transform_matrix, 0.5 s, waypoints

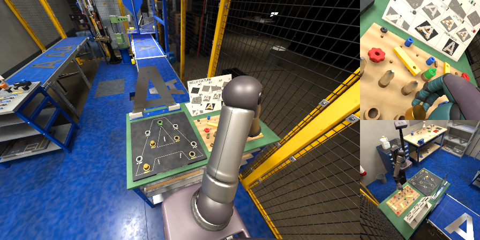R 392 -345 84, 0 0 -100, 96 -28 0, 19, tips 16 30 124, 25 64 125, 5 63 125, -10 42 56, -22 42 51. Base. Camera 19 128 758, 66 -20 -72, -29 -96 0
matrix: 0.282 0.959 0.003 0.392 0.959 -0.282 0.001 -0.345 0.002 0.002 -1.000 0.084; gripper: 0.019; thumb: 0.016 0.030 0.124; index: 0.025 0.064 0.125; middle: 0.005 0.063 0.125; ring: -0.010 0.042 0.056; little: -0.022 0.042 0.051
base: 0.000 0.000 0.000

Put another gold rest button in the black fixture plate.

matrix: 0.307 0.952 -0.001 0.424 0.952 -0.307 0.003 -0.259 0.002 -0.002 -1.000 0.146; gripper: 0.004; thumb: 0.018 0.058 0.112; index: 0.022 0.048 0.120; middle: 0.005 0.049 0.119; ring: -0.010 0.043 0.056; little: -0.021 0.041 0.052
